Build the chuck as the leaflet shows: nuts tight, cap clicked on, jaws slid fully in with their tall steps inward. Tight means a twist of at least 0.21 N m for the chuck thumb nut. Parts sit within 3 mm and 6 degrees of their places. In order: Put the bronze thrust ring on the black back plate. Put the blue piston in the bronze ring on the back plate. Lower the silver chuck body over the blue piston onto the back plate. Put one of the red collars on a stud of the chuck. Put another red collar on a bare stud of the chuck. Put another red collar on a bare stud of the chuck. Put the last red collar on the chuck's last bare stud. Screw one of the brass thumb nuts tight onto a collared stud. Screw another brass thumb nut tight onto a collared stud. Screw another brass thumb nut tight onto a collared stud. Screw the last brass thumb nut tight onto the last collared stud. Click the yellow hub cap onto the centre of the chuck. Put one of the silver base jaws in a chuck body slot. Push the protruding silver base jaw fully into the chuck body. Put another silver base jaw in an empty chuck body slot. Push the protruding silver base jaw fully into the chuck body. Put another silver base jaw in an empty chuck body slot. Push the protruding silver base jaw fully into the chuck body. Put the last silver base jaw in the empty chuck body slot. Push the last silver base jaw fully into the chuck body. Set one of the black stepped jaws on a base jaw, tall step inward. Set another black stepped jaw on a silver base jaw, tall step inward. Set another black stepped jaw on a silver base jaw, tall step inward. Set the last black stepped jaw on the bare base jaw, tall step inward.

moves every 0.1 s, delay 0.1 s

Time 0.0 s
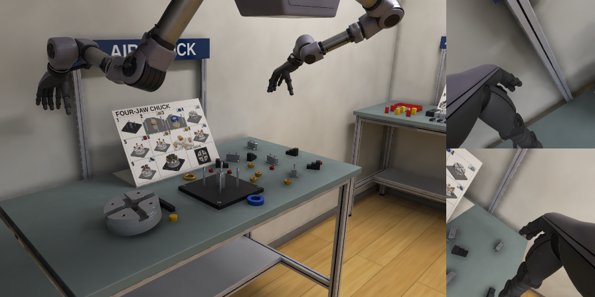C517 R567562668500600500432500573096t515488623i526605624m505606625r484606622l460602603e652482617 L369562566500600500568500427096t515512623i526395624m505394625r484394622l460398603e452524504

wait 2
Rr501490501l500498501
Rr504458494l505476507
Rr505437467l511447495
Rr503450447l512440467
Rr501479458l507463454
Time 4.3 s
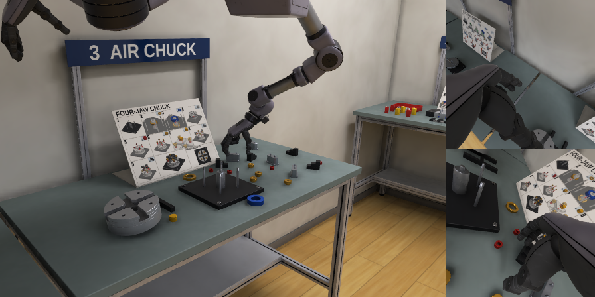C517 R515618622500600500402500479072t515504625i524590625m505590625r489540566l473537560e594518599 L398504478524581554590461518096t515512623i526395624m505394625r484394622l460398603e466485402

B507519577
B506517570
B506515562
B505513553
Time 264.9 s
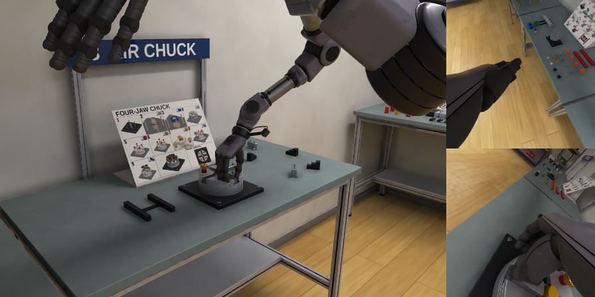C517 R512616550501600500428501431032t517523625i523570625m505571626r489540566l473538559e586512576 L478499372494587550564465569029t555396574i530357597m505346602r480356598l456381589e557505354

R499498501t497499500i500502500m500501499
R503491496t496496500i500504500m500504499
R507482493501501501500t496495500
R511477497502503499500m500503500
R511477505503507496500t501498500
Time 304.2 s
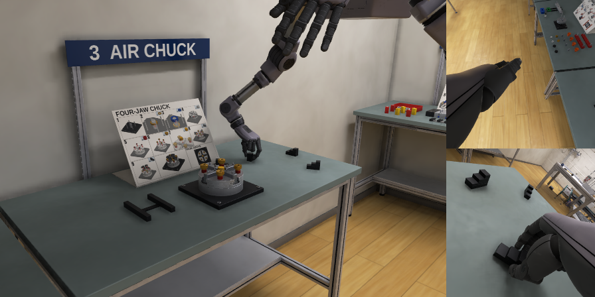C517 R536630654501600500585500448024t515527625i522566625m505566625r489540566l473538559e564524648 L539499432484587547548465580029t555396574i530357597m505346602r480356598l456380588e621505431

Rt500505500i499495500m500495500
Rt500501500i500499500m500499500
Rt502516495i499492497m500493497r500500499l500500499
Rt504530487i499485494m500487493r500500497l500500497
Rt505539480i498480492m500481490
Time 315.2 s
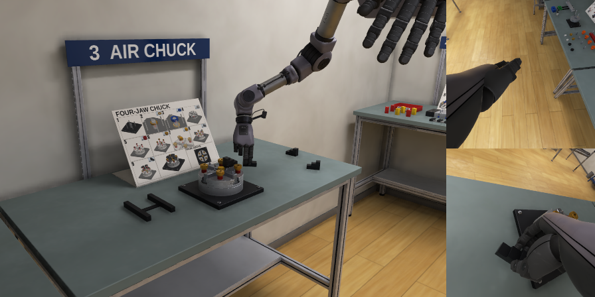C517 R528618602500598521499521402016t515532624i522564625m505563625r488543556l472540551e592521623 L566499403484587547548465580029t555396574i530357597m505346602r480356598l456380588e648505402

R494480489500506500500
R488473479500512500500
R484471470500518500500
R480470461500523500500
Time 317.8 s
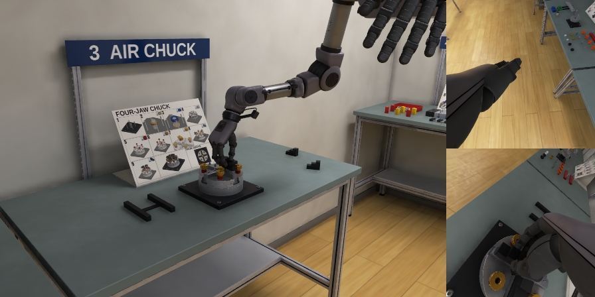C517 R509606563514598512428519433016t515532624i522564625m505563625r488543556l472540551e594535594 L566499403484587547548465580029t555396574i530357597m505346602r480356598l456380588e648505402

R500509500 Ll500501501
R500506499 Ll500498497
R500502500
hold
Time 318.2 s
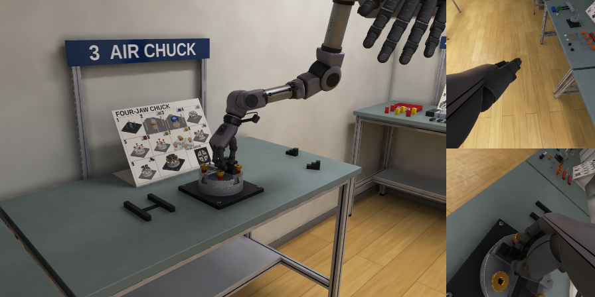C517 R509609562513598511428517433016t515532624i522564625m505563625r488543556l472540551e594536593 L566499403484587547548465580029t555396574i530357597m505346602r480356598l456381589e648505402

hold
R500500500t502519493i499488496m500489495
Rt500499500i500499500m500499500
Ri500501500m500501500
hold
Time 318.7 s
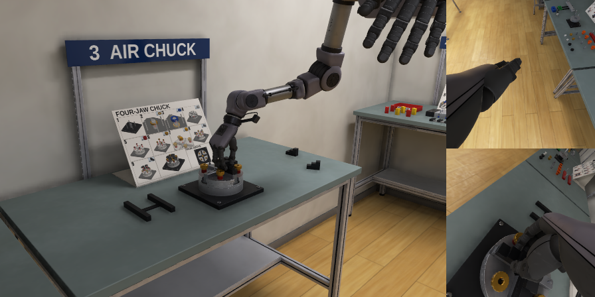C517 R509609562513599511428517433019t515530624i522564626m505564625r488543556l472540551e594536593 L566499403484587547548465580029t555396574i530357597m505346602r480356598l456380588e648505402

Rt500501500i500501500m500501500
Ri500501500m500501500
Rt500497500i500505500m500505500
Rt500491499i501508500m500508500r500498505l500499504
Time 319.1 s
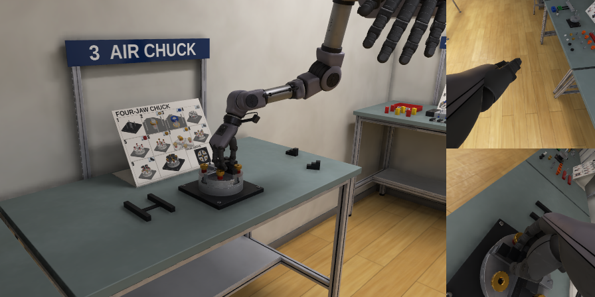C517 R509609562513599511428517433022t515529625i522565626m505565625r488543556l472540551e594536593 L566499403484587547548465580029t555396574i530357597m505346602r480356598l456380588e648505402

Rt500487499i501510500m500510500r500497506
Rt500491500r500497507l500499505
Rt500496500i501508500m500503500r500499505l500499504
Ri501509500r500500504l500499504
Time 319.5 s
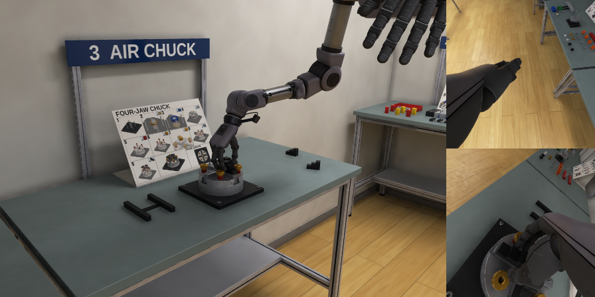C517 R509609563513598511428517433040t515518624i523571625m505575625r489540562l473539555e594536593 L566499403484587548548465580029t555396574i530357597m505346602r480356598l456380588e648505402

Rt500501500i501509500
R498499499i501510501l500499501
R498490499i501511501 Ll500501501
R498476498i501511501 Ll500498497
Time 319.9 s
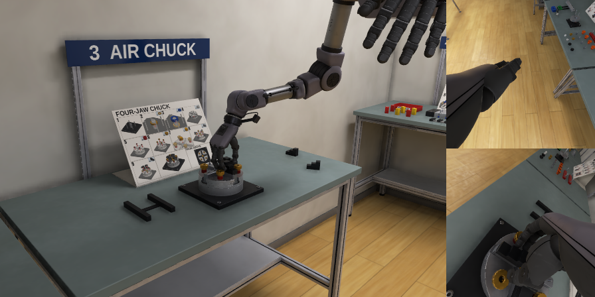C517 R509609563514598511428518433041t515518624i523572624m505576625r489540566l473538559e594536593 L566499403484587548548465580029t555396574i530357597m505346602r480356598l456380588e648505402

R506473504500506501500i501508500
R523483516501517501500i500497500
R537497525501528501500i499494500
R544505530501534502500i499494500
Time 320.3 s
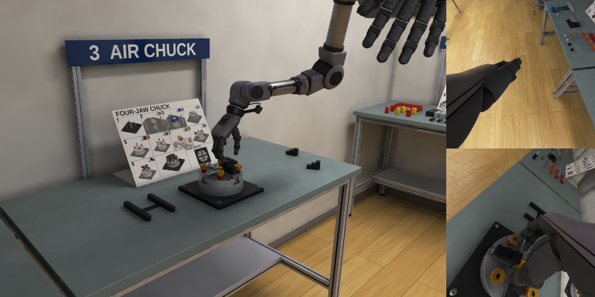C517 R512600565513599510421517441046t515518624i524582625m505576625r489540566l473537559e600534598 L566499403484587548548465580029t555396574i530357597m505346602r480356598l456380589e648505402

R545510531502536503500
R547512532502536503500
R546512532502537503500
R547512533503537503500
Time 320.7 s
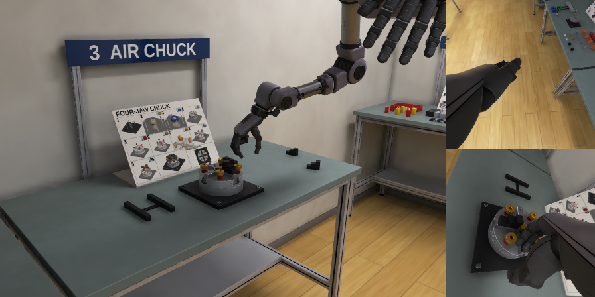C517 R530603577514599505402515485043t515518624i523576625m505576625r489540566l473537559e621530603 L566499403484587548548465580029t555396574i530357597m505346602r480356598l456380588e648505402

R547513532503537503500
R547512531502537503500
R548513533502537502500
R547512532502536502500
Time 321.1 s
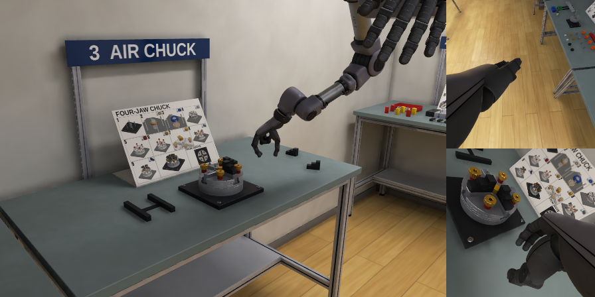C517 R551608592511599500410510543043t515518624i523576625m505576625r489540566l473537559e640522603 L566499403484587548548465580029t555396574i530357597m505346602r480356598l456380588e648505402

R545512531502536503500
R547512532503537503500
R547512532503537502500
R547512531502537502500
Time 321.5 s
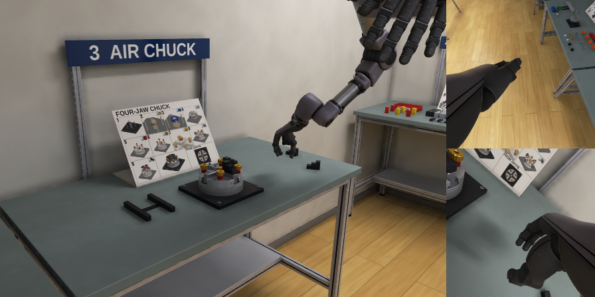C517 R567613604508600498437506578043t515518624i523576625m505576625r489540566l473537559e645519603 L566499403484587548548465580029t555396574i530357597m505346602r480356598l456380588e648505402

R546511531502537502500
R545511531502536502500
R543511530502535502500
R541510528502533502500 Ll500501501
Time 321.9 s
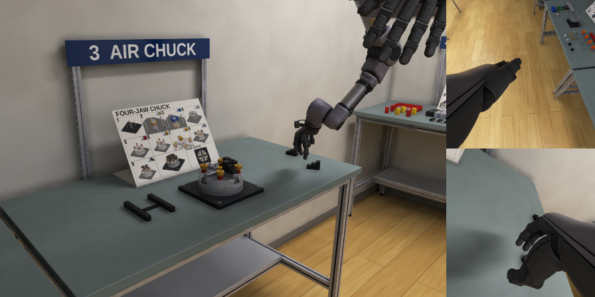C517 R586617616503600498484502599043t515518624i523576625m505576625r489540566l473537559e649515605 L566499403484587547548465580029t555396574i530357597m505346602r480356598l456380588e648505402

R534508523502528502500 Ll500498497
R526507517501521501500
R515504511501513500500
R507501505
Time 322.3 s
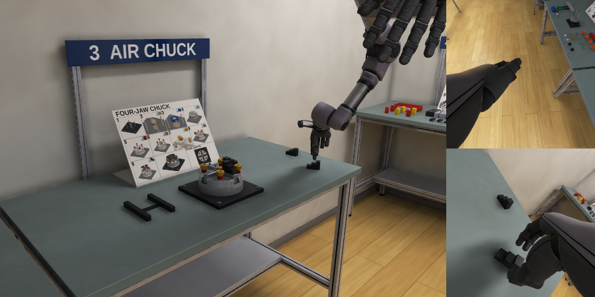C517 R600621626499600500524501597043t515518624i523576625m505576625r489540566l473537559e649513608 L566499403484587548548465580029t555396574i530357597m505346602r480356598l456381589e648505402

hold
hold
hold
hold
R499510500t500501500i500498500m500498500
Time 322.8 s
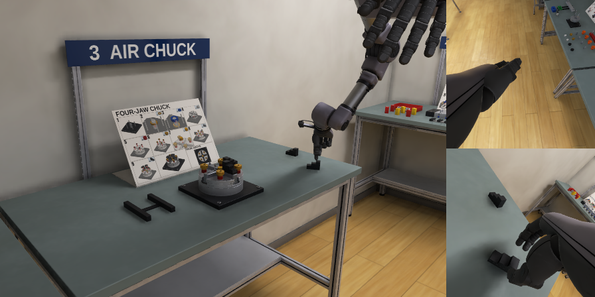C517 R602621628500600500529500596043t515518624i523576625m505576625r489540566l473537559e649513609 L566499403484587547548465580029t555396574i530357597m505346602r480356598l456380588e648505402

R499520500499499500500t500504500i500495500m500495500
R499524500m500495500
R501520500t500504500i500495500m500495500
R500512500t500504500i500495500m500495500
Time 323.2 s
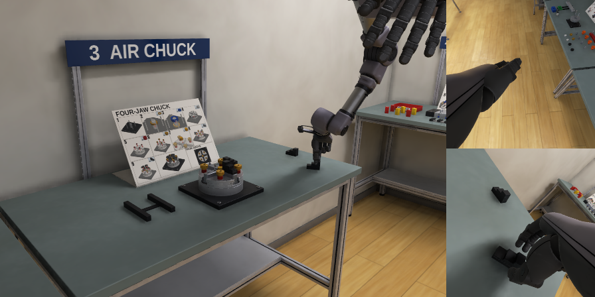C517 R602629628500600499528501596035t515521624i523572625m505571625r489540566l473537559e645518605 L566499403484587547548465580029t555396574i530357597m505346602r480356598l456380588e648505402

Ri500495500m500495500
Rt500504500i500495500m500495500
Rt500504500i500495500m500495500
Rt500504500i500495500m500495500
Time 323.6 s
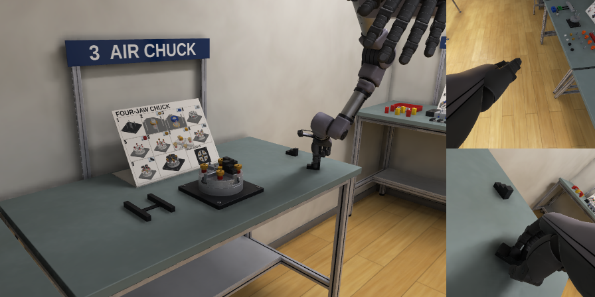C517 R602631628500600499528501596026t515525624i522566625m505566625r489540566l473537559e644518605 L566499403484587547548465580029t555396574i530357597m505346602r480356598l456380588e648505402

Rt500504500i500495500m500501500
Rt500504500i499495500m500502500
Rt501507498i500496498m500495498 Ll500501501
Rt502521493i499489496m500487495r500501498l500501498 Ll500498497
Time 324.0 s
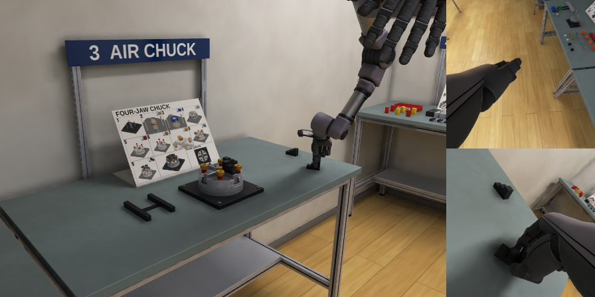C517 R602631628500600499528501596021t515528624i522563626m505565626r489540566l473537559e644518605 L566499403484587547548465580029t555396574i530357597m505346602r480356598l456380588e648505402

Rt504534485i499482493m500481492r500500497l500500497
R499498500t505537482i498480492m500482491r500500497
R494488496500498500500t505537482i498479491m500481491r500500497l500500498
R486478492500496500500r500500497l500500498
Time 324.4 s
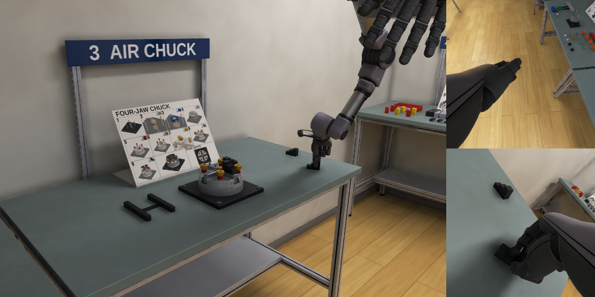C517 R602631628500600499528501596016t515530624i522562625m505561625r489540563l473538557e644518605 L566499403484587547548465580029t555396574i530357597m505346602r480356598l456380589e648505402

R471475483500492500500r500500497l500500498
R457477475500488500500r500501497l500500498
R449479469500486500500
R447480468500485501500r500501498l500501498
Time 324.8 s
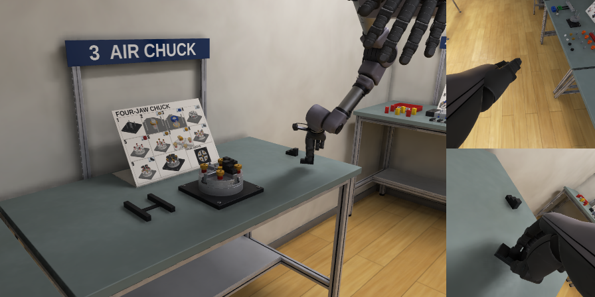C517 R591621621500600499517501599016t515531624i522562625m505561625r489540559l473538554e645518605 L566499403484587547548465580029t555396574i530357597m505346602r480356598l456380588e648505402

R445480467500485501500
R445481467500485500500r500501498l500501498
R444480468500485500500
R445480468500485500500
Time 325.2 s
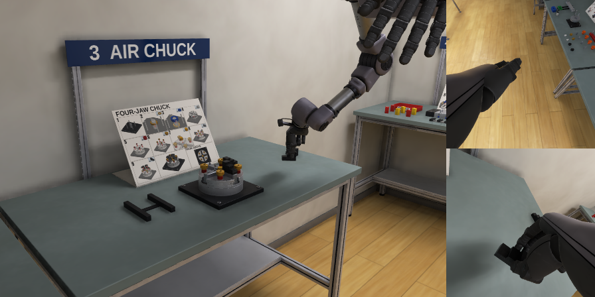C517 R569614608500600499496501600016t515531624i522562625m505561625r488542557l473539552e639525598 L566499403484587547548465580029t555396574i530357597m505346602r480356598l456380588e648505402

R445480467500484501500r500501499l500501499
R446481467500484501500
R446481468500485501500
R446481469500486500500
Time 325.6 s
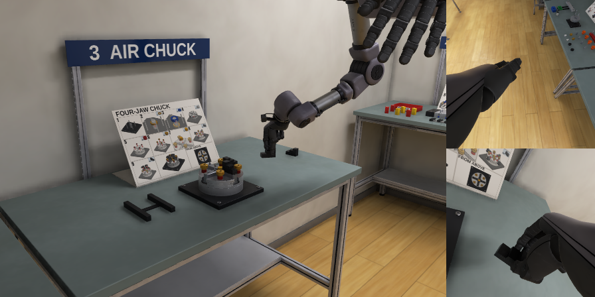C517 R547606594500600500474500597016t515531624i522562625m505561625r488543555l472540551e628532590 L566499403484587547548465580029t555396574i530357597m505346602r480356598l456380588e648505402

R445480468500485500500
R446480468500485501500
R446480467500485501500 Ll500501501
R447481468500485501500 Ll500498497
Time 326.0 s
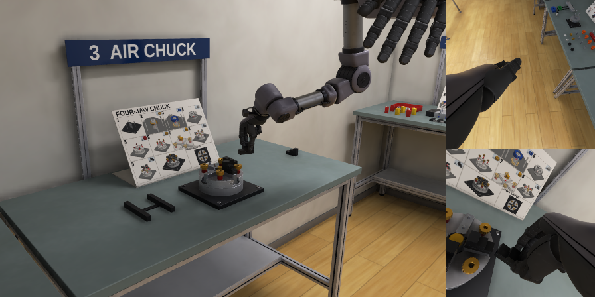C517 R524598581500600500454500589016t515531624i522562625m505561625r488543555l472540551e614537580 L566499403484587547548465580029t555396574i530357597m505346602r480356598l456380588e648505402

R446483468500485500500
R449490470499486500500
R460508476499489501500
R475526485500493501500
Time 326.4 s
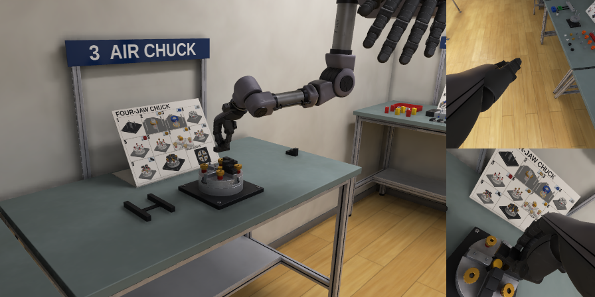C517 R502592567500600500437500577016t515531624i522562625m505561625r488543555l472540551e597539571 L566499403484587547548465580029t555396574i530357597m505346602r480356598l456380589e648505402

R489535493500496500500
R497531497
R501519500
hold
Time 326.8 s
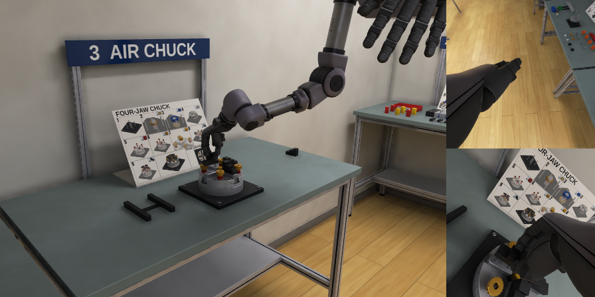C517 R495603563501600500431500573016t515531624i522562625m505561625r488543555l472540551e589538567 L566499403484587547548465580029t555396574i530357597m505346602r480356598l456380588e648505402

hold
hold
R501503501500498501500
R502507501500496502500
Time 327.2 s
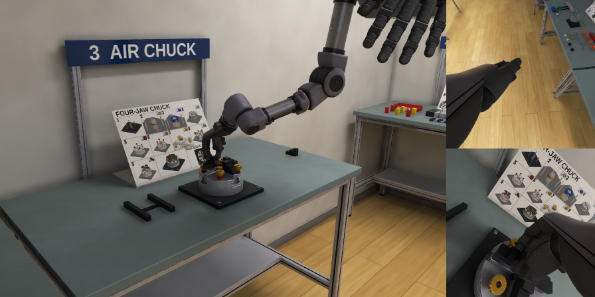C517 R496605563500600500431500573016t515531624i522562625m505561625r488543555l472540551e589538567 L566499403484587547548465580029t555396574i530357597m505346602r480356598l456380588e648505402

R503510501501497501500
R501510500
hold
R500502500
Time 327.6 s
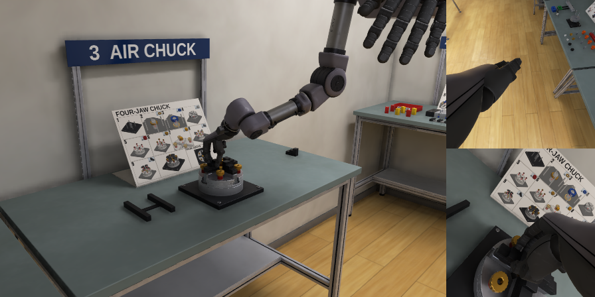C517 R496609563499600501429499570016t515531624i522562625m505561625r488543555l472540551e590538567 L566499403484587547548465580029t555396574i530357597m505346602r480356598l456380588e648505402

hold
hold
Rt503528489i499484494m500485493
Rt501510497i500494498m500495498
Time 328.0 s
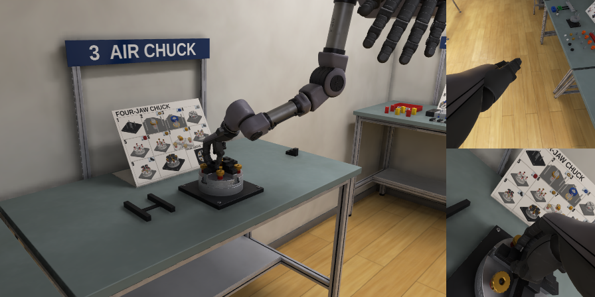C517 R496609563499600501429499570016t515531624i522562625m505561625r488543555l472540551e590538567 L566499403484587547548465580029t555396574i530357597m505346602r480356598l456380588e648505402

Rt500499500i500501500m500501500 Ll500501501
Ll500498497
Ri500501500m500501500
Rt500500499
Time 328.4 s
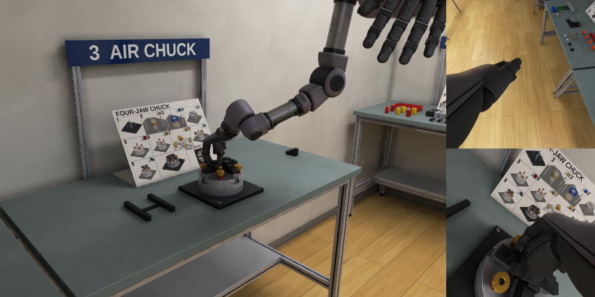C517 R496609563499600501429499570020t515528624i522563625m505563625r488543555l472540551e590538567 L566499403484587547548465580029t555396574i530357597m505346602r480356598l456381589e648505402

Rt500498500i500503500m500503500
Rt500494500i501507500m500507500r500499503l500499503
Rt500492501i501509500m500510500r500497506l501498505
Rt500491501i501509500m500510500r500498507l501498505
Rt500495500r500499506l500499505
